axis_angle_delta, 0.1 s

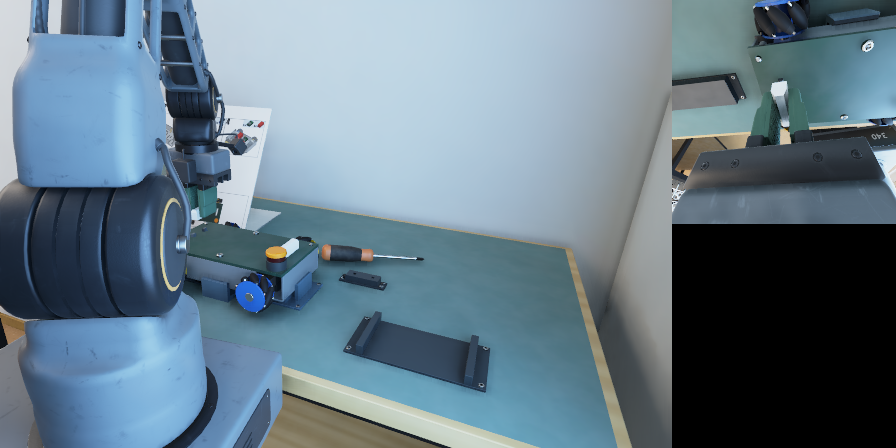R 435 151 117, 0 0 -100, -7 -100 0, 13. Base. Camera -190 -256 362, 91 23 -35, 26 -97 3

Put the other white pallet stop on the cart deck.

position: -0.7 0.4 -1.0; rotation: 0.04 0.17 -0.98 3.4; gripper: 0.0
base: 0.0 0.0 0.0
